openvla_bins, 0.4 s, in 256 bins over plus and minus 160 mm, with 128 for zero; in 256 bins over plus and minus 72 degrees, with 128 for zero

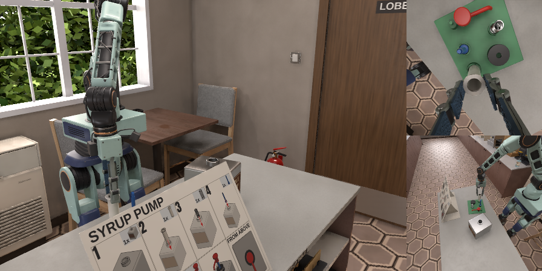R -269 168 1010, 2 95 30, 50 25 -83, 40. Camera 598, -1 -95 -30

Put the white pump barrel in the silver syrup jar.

128 106 121 128 128 128 63
